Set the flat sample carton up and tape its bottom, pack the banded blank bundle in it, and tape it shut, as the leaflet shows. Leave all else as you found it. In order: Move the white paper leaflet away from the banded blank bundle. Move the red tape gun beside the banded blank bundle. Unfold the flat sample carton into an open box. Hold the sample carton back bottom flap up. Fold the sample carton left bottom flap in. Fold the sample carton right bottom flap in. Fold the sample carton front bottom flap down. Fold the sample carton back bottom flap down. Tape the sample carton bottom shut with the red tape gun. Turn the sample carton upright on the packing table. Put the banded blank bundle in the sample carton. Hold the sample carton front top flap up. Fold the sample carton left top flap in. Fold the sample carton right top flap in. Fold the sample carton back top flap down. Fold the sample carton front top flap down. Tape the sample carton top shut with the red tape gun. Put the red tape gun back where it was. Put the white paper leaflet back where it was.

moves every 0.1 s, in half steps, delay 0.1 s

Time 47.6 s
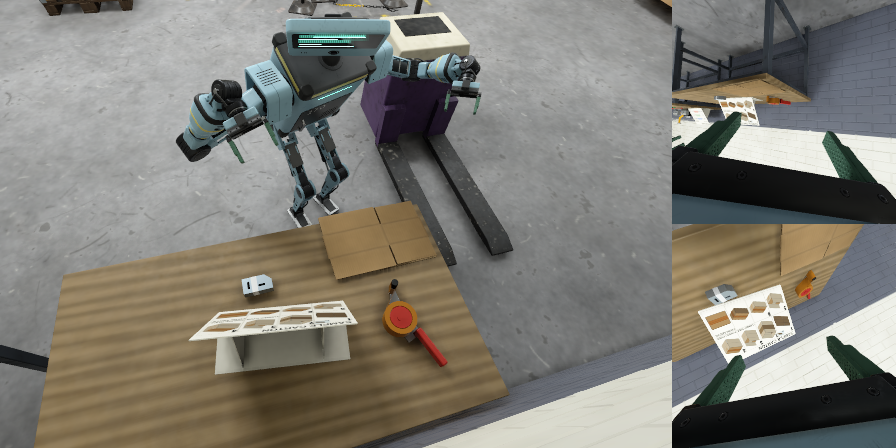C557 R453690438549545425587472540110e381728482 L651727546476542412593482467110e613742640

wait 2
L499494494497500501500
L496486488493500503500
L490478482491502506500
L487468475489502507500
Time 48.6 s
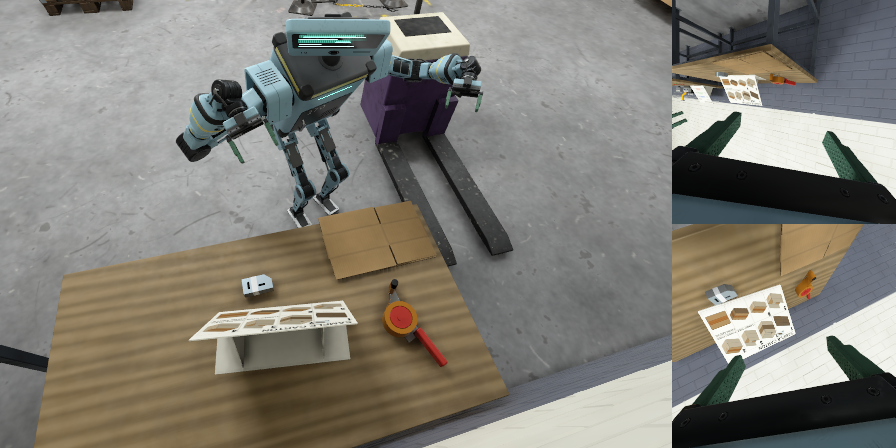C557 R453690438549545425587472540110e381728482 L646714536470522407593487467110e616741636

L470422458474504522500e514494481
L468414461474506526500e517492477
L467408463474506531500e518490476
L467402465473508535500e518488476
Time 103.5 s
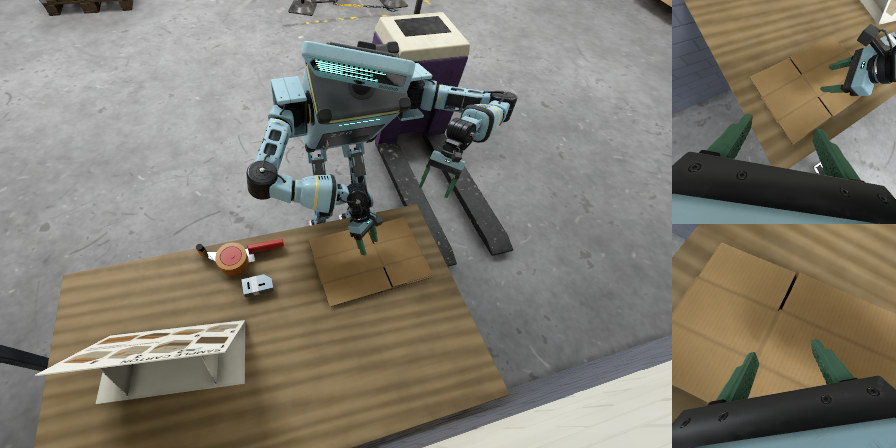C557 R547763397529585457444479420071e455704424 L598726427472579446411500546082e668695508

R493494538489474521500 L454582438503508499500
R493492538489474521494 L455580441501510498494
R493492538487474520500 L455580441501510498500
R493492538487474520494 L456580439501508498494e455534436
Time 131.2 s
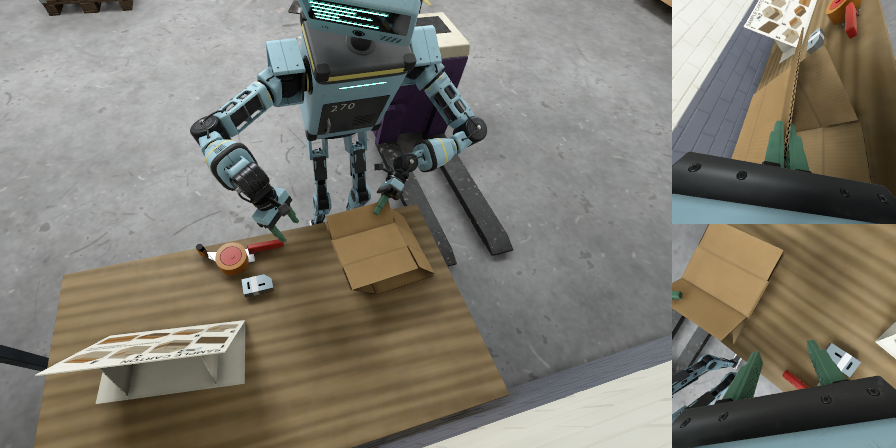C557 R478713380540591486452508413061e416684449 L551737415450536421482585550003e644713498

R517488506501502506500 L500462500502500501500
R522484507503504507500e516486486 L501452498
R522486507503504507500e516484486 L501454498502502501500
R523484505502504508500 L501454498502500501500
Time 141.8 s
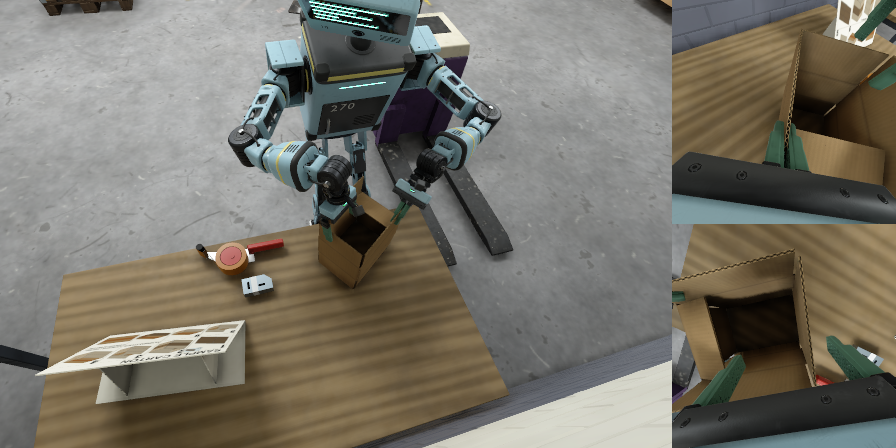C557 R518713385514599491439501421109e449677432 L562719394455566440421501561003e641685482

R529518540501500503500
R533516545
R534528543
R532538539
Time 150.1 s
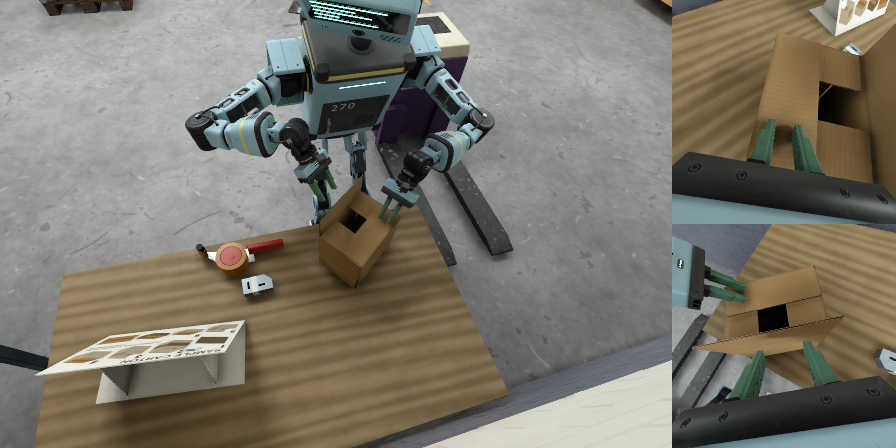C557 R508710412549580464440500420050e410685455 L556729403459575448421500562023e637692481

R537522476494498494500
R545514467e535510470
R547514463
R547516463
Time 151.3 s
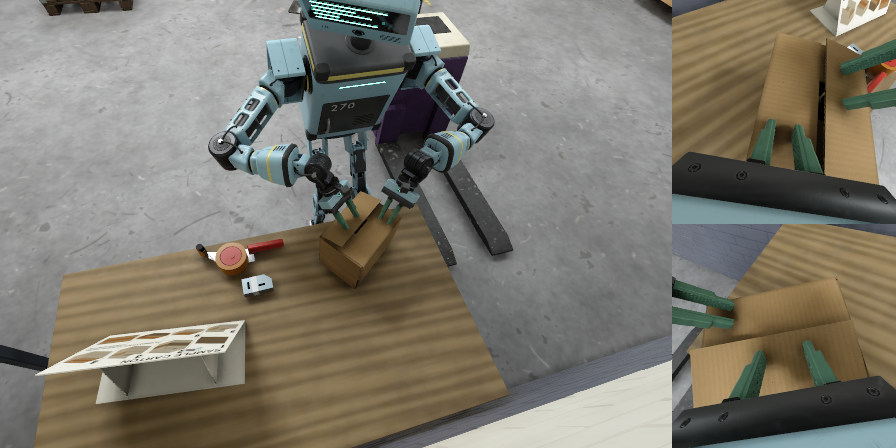C557 R528729398552577462441499419050e427696444 L557729403460575448421501561023e637692481

hold
hold
L491516511510498495512
L484502518513496491527
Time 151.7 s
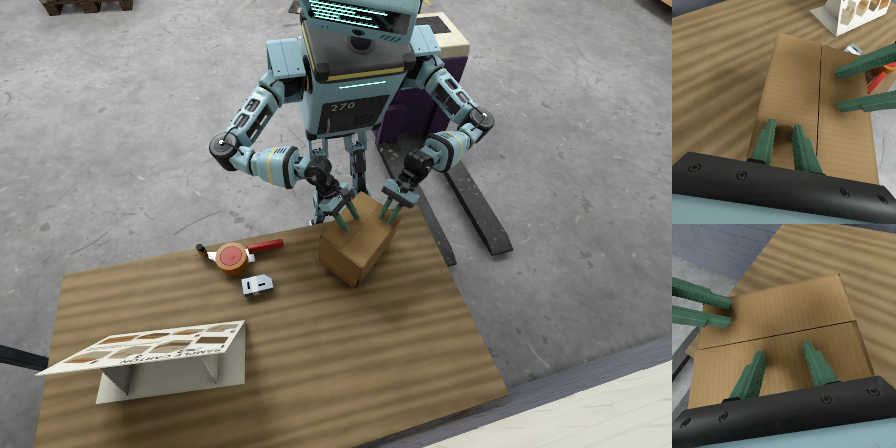C557 R528730398552576462441500419050e427697444 L557729403460575448421501561024e637691481

L478496524513498491500
R501516498 L474488522508498495523
L469490523
L466498524503500499507
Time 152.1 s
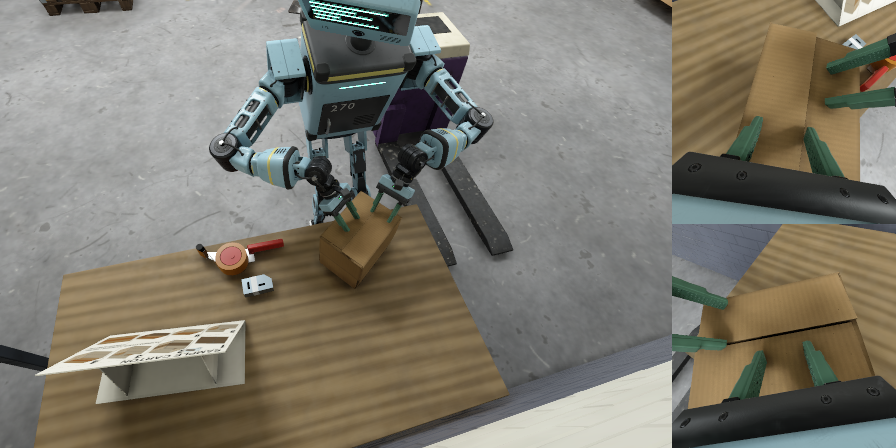C557 R528730398552576462441500419050e427697444 L552727408465580451419501559068e633689478

L473512521
L483522513e493504496
L491530506
L494532501
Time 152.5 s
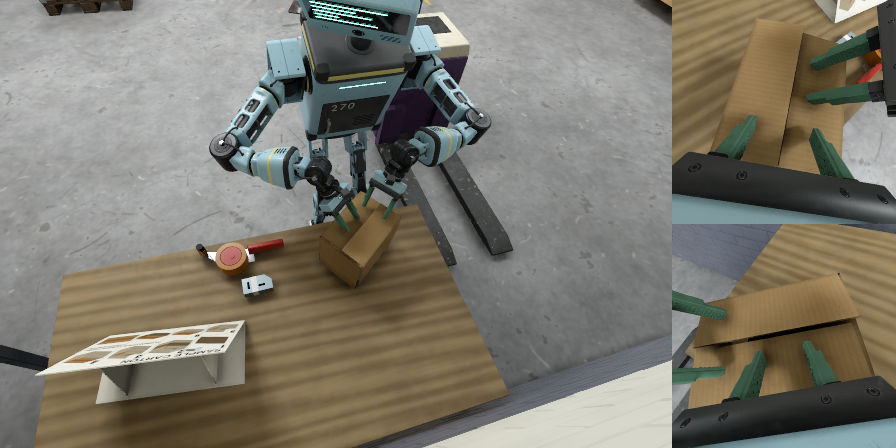C557 R528730398552576462441500419050e427697444 L548729411465580452419501559072e632689477

L497528501
hold
hold
R482494498
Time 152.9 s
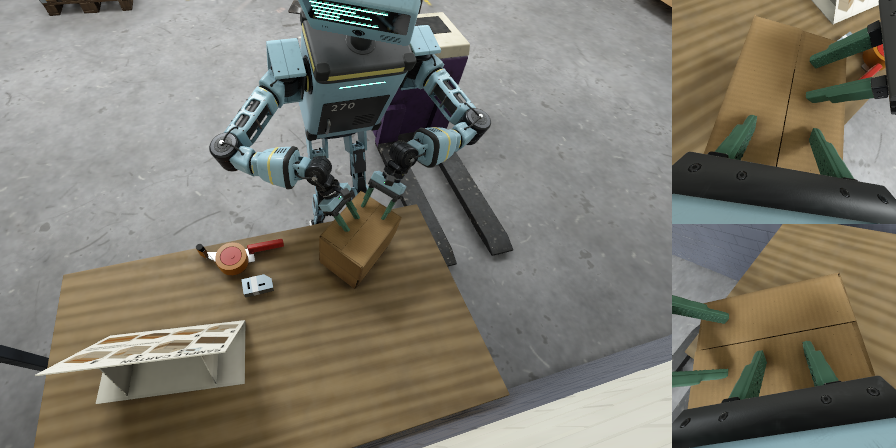C557 R528730398552576462441500419050e427697444 L548729411464580451419500559072e632690478

R463474495e469474511
R453458492
R451462495501498503500
R446488496503492514500
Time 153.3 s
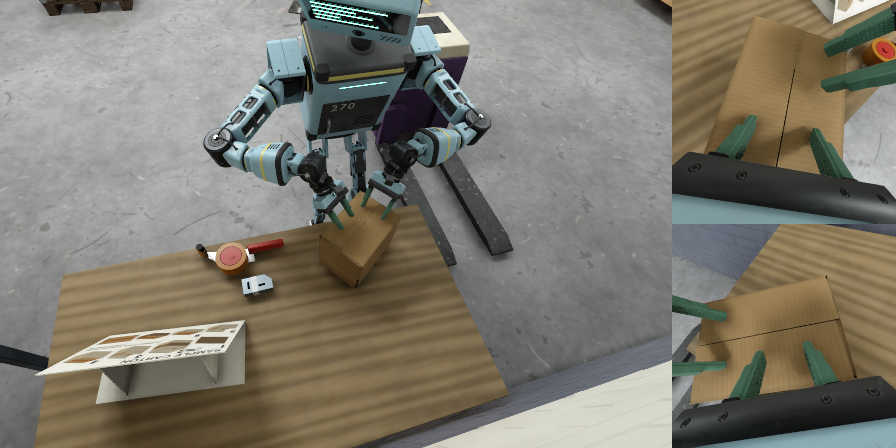C557 R520723398552577462441500419050e421691447 L547729411464580451419500559072e632690478

R438514494506484525503
R436532493507480530500
R433536493506480532500
R432536495506480532500
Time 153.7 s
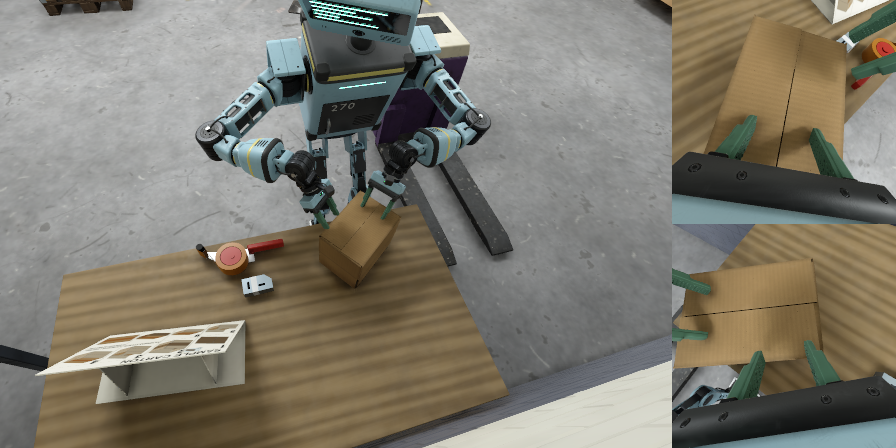C557 R507726397541586471452493413053e417688449 L547729411464580451419500559072e632690478

R429536493508480533500
R432536492508480533500
R432536492506480532503
R432536492506482532500
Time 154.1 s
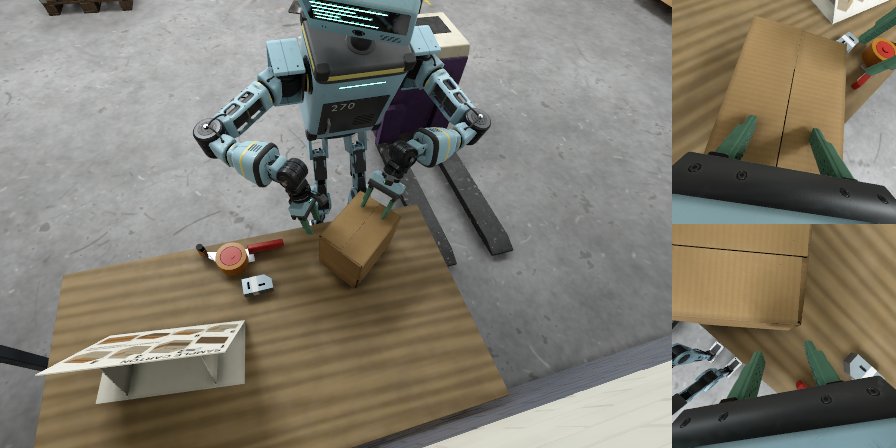C557 R492734397522595481468488406053e416687450 L547729411464580451419500559072e632690478

R432534492506482532500e498490499
R432534492506480532500
R432534492506480532503
R432534492508480533500
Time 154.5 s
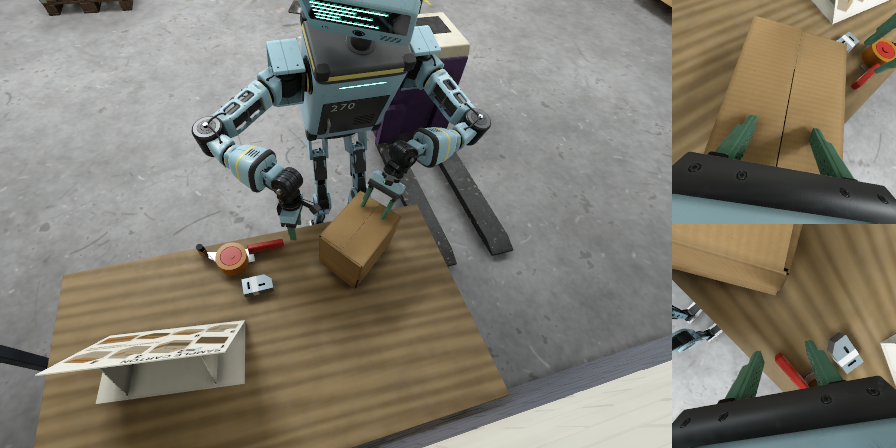C557 R477741396502599487486487402059e415686450 L547729411464580451419500559072e632690477

R432532492508482533500
R432532492506482532500
R430532491506480532503
R430532491506480532500
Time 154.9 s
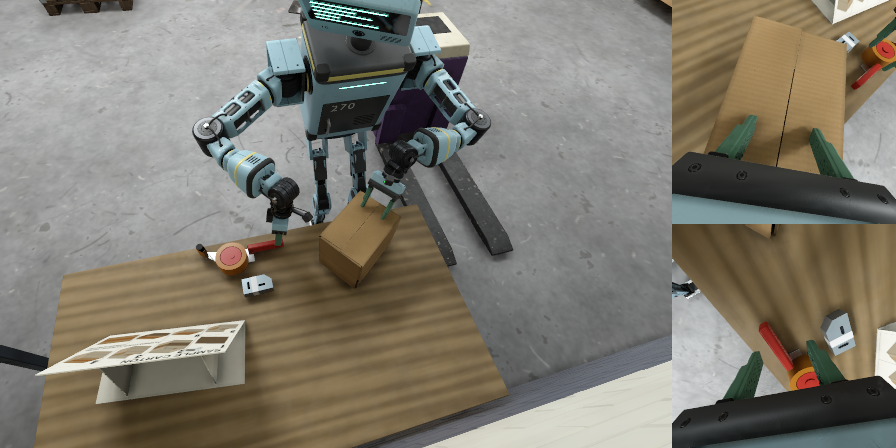C557 R462747395479597490503491400062e415687450 L547729411464580451419500559072e632690477

R431530490506480532500
R433530491506480532500
R437528491505482529500e500500500
R461520494503488518500
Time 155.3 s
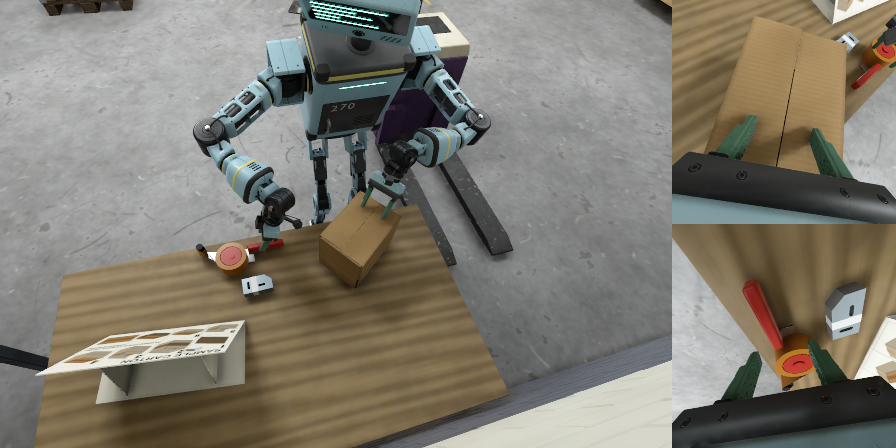C557 R447754394458590490519498402062e415688450 L547729411464580451419500559072e632690477

R486508496
R499502497502500501500
hold
hold
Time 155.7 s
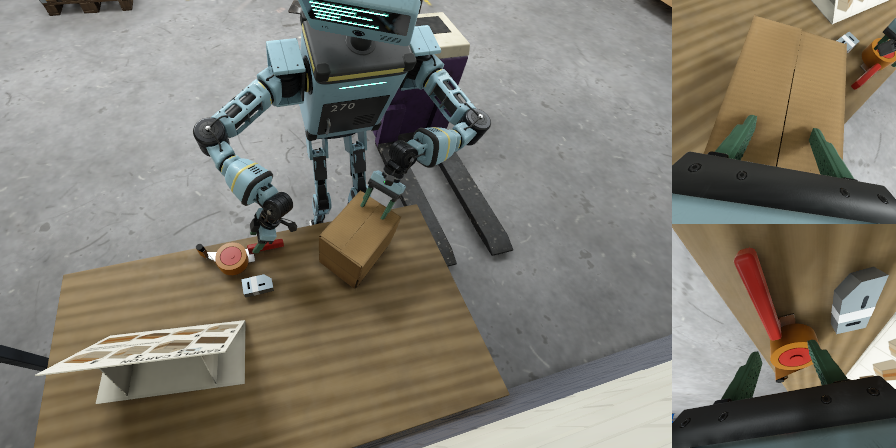C557 R443755393454588490522501403062e415688450 L547729411464580451419500559072e632690477

hold
hold
hold
R501504498
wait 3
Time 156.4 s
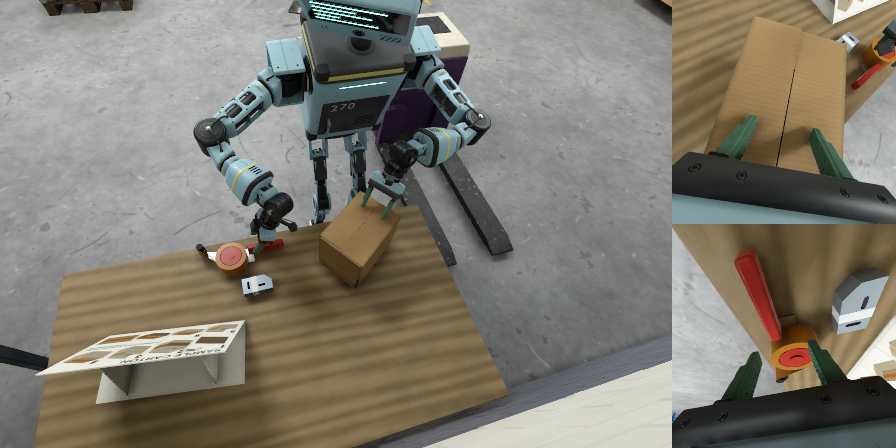C557 R443755393454588490522501403062e415688450 L547729411464580451419500559072e632690477

R518502516
R534502533500502500500
R527502524
hold
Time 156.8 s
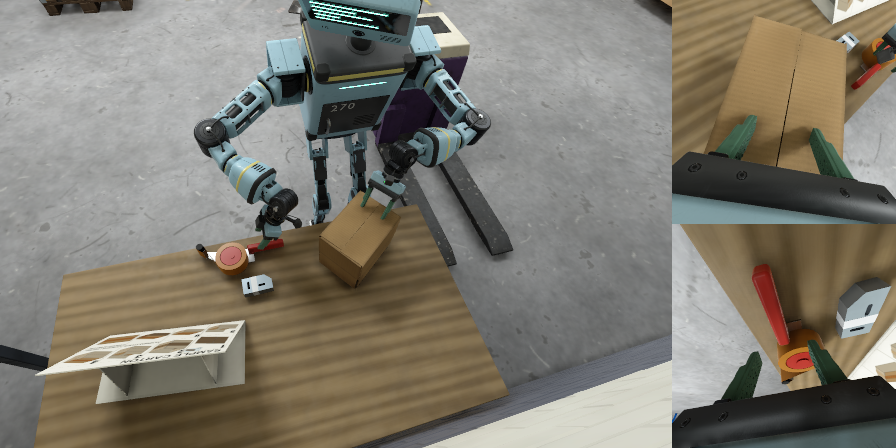C557 R448755398454588490522500402062e415689450 L547729411464579451419500559072e632690477

hold
hold
R492542497500500500495
R484578495500500500493
R478582493
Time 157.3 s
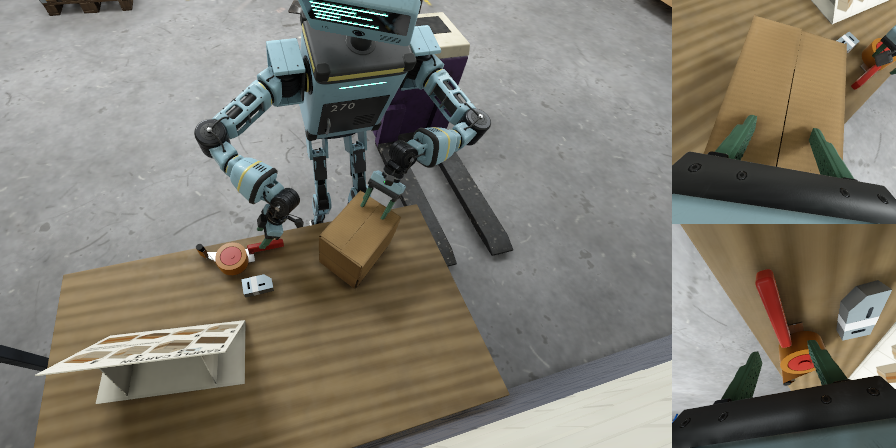C557 R447761398454588490521500402055e416692450 L547729411464579451419500559072e632690477

R479562492
R481552493
R480544494
R487528494
